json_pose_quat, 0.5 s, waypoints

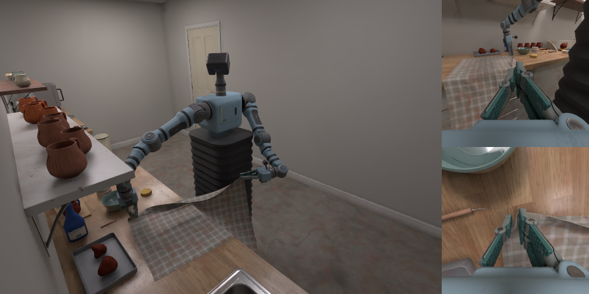R 81 -668 936, -17 12 -98, 24 97 8, 13. L 326 -129 1018, -47 -88 0, -88 47 1, 2. Camera 1102 -954 1678, -70 60 -39, 67 74 -4
{"right": {"position": [0.081, -0.668, 0.936], "rotation": [0.093, -0.115, -0.988, -0.051], "gripper": 0.013}, "left": {"position": [0.326, -0.129, 1.018], "rotation": [0.607, 0.367, -0.605, 0.362], "gripper": 0.002}}

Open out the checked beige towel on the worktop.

{"right": {"position": [0.078, -0.673, 0.936], "rotation": [0.095, -0.109, -0.989, -0.042], "gripper": 0.032}, "left": {"position": [0.325, -0.130, 1.018], "rotation": [0.607, 0.366, -0.605, 0.362], "gripper": 0.000}}
